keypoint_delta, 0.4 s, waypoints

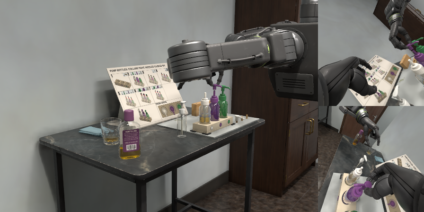R 239 193 1408, -1 100 -5, -96 -2 -26, 14, tips 13 27 104, 20 54 105, 6 53 105, -8 35 47, -18 35 43. L 82 175 1279, -7 77 64, 8 64 -76, 25, tips 6 -21 104, 17 -79 105, 5 -37 53, -9 -36 47, -18 -35 42. Base. Camera 397, 0 20 98, 100 1 0

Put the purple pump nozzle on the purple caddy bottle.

R502508501483499495511499502t500515495i499493498m500492497r500499501l500499501 L500500500501503497500497504t500500500i500500500m500500500r500501500l500500500 B500500500
